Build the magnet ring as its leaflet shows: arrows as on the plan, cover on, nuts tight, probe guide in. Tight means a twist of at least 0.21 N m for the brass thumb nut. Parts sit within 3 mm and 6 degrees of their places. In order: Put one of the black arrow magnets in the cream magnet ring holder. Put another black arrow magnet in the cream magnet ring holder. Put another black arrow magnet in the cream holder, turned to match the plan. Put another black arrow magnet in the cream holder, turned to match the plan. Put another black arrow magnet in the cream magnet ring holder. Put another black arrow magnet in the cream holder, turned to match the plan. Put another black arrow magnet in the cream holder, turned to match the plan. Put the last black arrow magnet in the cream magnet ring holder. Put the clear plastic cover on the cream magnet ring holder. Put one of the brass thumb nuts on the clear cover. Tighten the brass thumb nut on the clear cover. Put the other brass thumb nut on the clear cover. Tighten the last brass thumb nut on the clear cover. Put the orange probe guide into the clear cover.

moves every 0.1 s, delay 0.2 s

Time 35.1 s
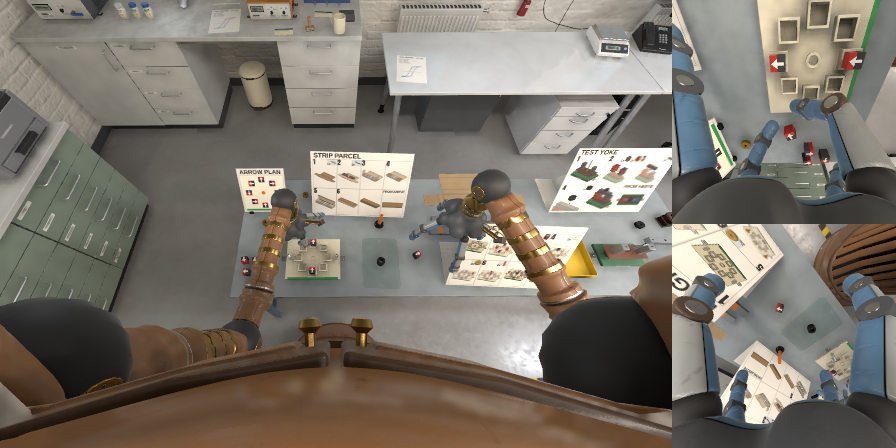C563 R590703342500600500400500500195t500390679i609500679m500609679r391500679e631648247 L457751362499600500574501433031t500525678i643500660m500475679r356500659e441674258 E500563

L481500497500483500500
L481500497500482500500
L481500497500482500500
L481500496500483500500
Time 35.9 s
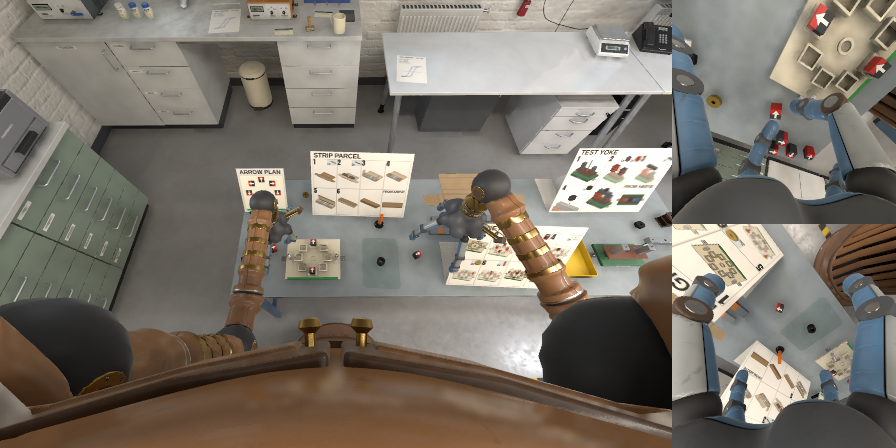C563 R590703342500600500400500500195t500390679i609500679m500609679r391500679e631648247 L442751360500600500598500478031t500525678i643500660m500475679r356500659e439674256 E500563

L486506497500482500500
L489508498501483500500
L491510498501484500500
L493510498500485500500
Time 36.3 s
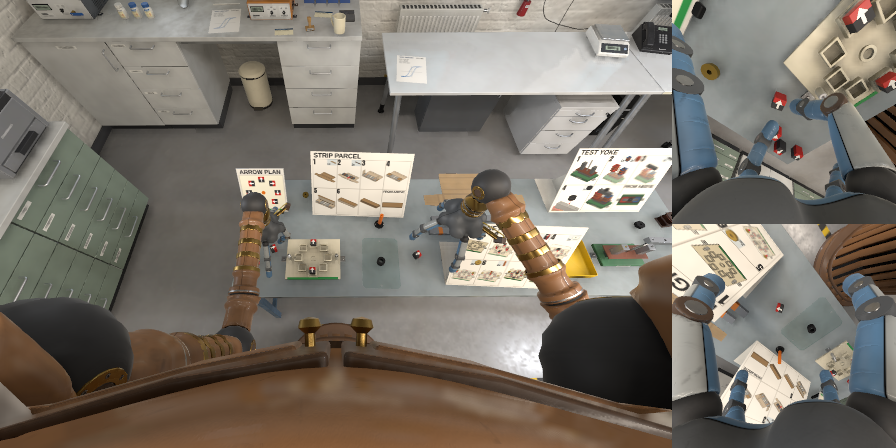C563 R590703342500600500400500500195t500390679i609500679m500609679r391500679e631648248 L435753359500600499600500506031t500525678i643500660m500475679r356500659e438674255 E500563

L495509499500486500500
L497508499500489500500
L498507498500492500500
L499505499501494500500
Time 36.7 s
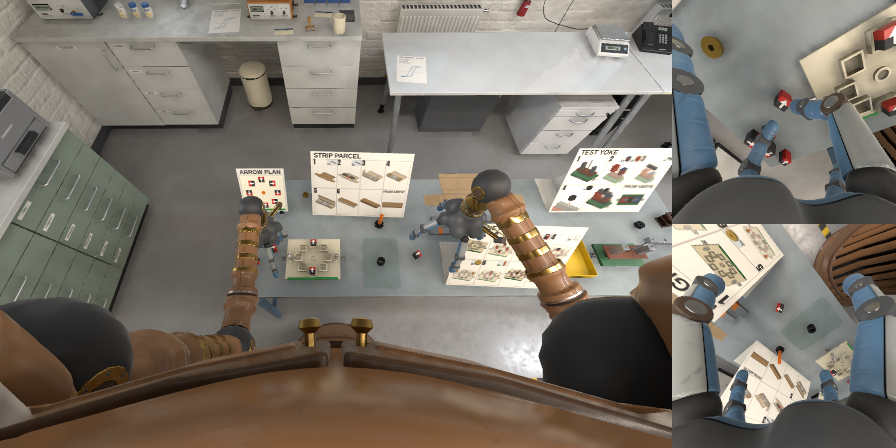C563 R590703342500600500400500500195t500390679i609500679m500609679r391500679e631648248 L432758359500600499595500530031t500525678i643500660m500475679r356500659e438674255 E500563

L499504499501497500500
L499503499500499500500
L499502499
hold
